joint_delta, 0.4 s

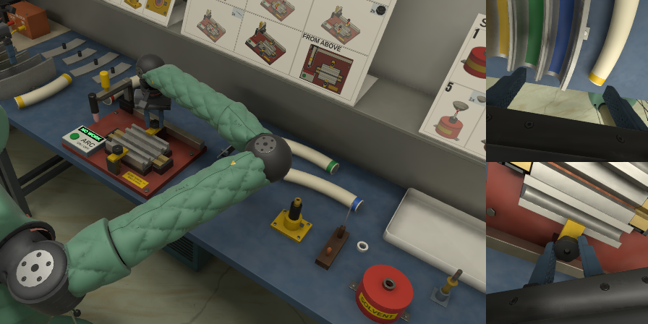R joints 108 27 -94 111 -74 88 -138, 649 44 99, 0 0 -100, -65 76 0, 31. L joints -54 86 81 114 99 -116 22, 507 651 167, 0 0 -100, 0 -100 0, 110. Torso joints 473. Camera -112 -808 992, 62 40 -68, 60 -79 8

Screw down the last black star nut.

R507499492499505495613469
